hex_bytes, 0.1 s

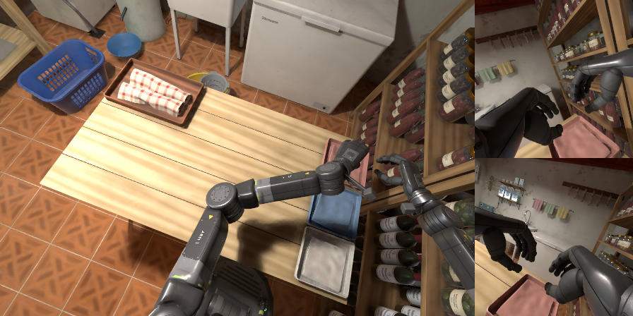R 546 670 265, -27 80 53, 17 -50 85, 20, tips 15 29 124, 21 64 125, 4 65 125, -13 65 122, -28 67 109. L 473 670 291, 55 81 21, -45 50 -74, 20, tips 15 -30 124, 21 -64 125, 4 -64 125, -13 -65 122, -28 -67 109. Base. Camera 858, 9 92 38, 100 -9 0

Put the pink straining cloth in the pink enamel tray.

81D8407A9800800800CAA80080080080080080080080080080080080080080080081C7C37A5800800800CBB800800800800800800800800800800800800800800800800800800
